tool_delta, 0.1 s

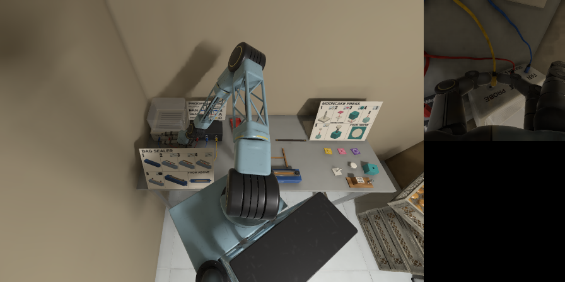R -235 1033 643, -53 83 18, -84 -54 -4, 8, tips 0 -17 158, 30 118 163, 0 14 160, -30 124 157. Base. Head -32 57. Camera 1092, 0 84 54, 100 0 0

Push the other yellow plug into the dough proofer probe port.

R497497513500500500492t500505498i500505496m500491496r500500500 B500500500
